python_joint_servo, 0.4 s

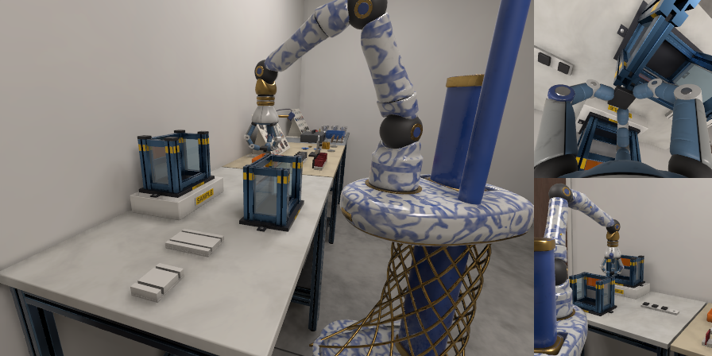R joints -14 23 -53 109 22 59 -109, 421 -204 188, 1 0 -100, 50 87 1, 31, tips 0 -21 130, 21 12 131, -21 12 132. Torso joints 593. Base. Camera 603 699 355, -20 -94 -28, -98 20 1
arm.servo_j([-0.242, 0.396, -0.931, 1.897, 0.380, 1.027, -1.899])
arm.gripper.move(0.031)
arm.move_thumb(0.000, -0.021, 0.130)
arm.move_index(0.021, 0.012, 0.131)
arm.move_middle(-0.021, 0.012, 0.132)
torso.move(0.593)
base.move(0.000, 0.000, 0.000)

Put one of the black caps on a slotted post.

arm.servo_j([-0.207, 0.335, -0.916, 1.982, 0.431, 0.983, -1.959])
arm.gripper.move(0.016)
arm.move_thumb(0.000, -0.011, 0.125)
arm.move_index(0.002, 0.002, 0.117)
arm.move_middle(-0.002, 0.001, 0.118)
